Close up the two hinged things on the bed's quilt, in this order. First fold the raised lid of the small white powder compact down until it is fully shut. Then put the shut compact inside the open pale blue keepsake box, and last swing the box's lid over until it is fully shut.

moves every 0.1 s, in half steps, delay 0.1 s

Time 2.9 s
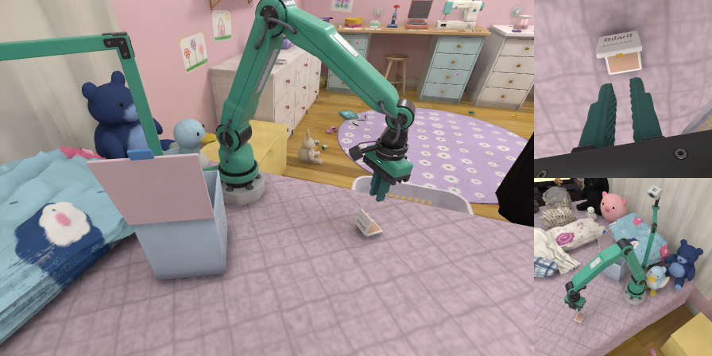C536 R571618385500600501468499595015

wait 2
R500500500500500500500
hold
R496502500
R476512493
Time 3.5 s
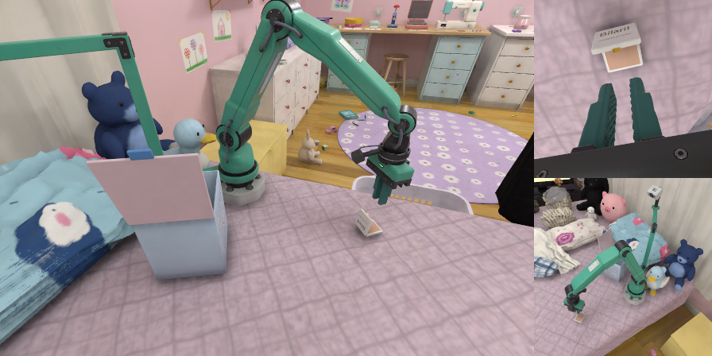C536 R572621385500600500472500596015

R454524484
R436534478
R434542478500498500500
R448548485
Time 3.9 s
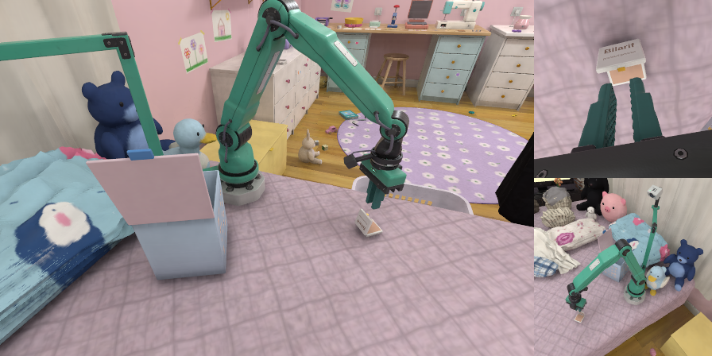C536 R567624383500600500472500596015

R470550491
R500546500
R524536507
R539530512
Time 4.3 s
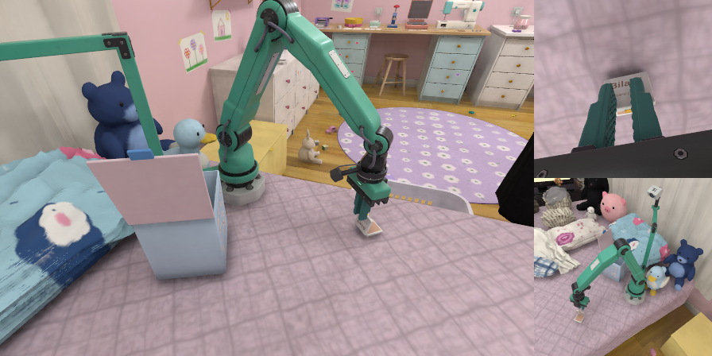C536 R560632381500600500471500596015

R547526512
R542532512
R538534511
R527534509
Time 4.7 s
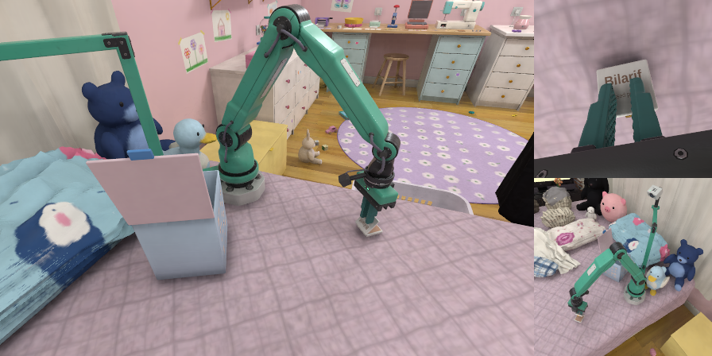C536 R567636383500600501471499596015

R517528506
R510524503
R506520501
hold
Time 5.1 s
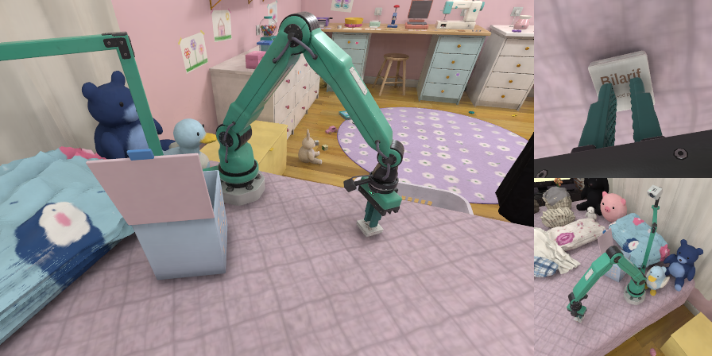C536 R571642384500600501471499596015

R502504501
R500492500
R498482499500500500540
R496478500500500500540
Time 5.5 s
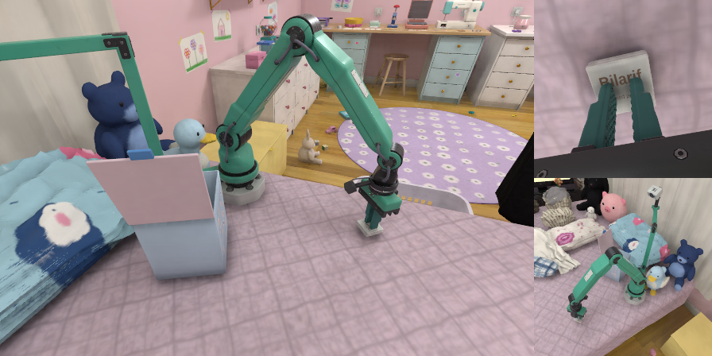C536 R571643385500600500471500596015

R496482500500500500540
R497490501500500500540
R500496500500500500540
R500498500
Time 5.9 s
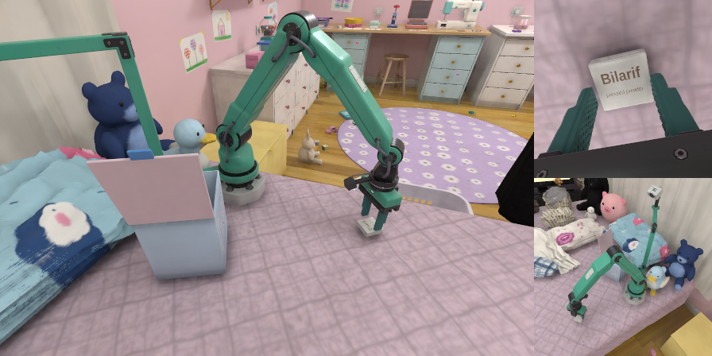C536 R571640384500600500471500596058

hold
hold
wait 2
R500514500
R501526498500500500490
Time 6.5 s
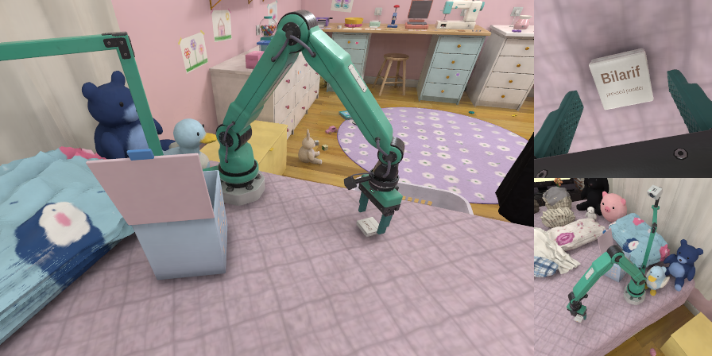C536 R571640384500600500471500596080

R500536500
R500536500
R499526502
hold
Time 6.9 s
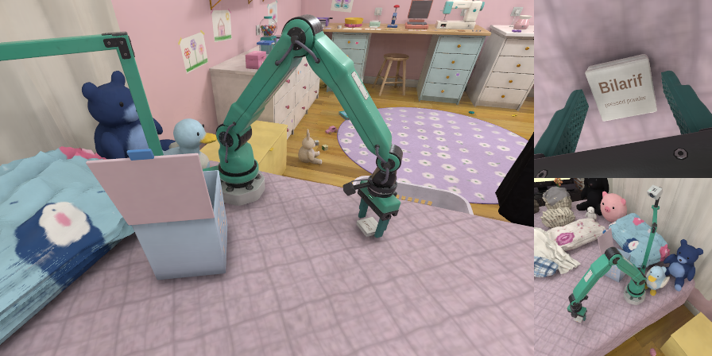C536 R571645384500600501471500596070

hold
R500502500500500500479
hold
hold
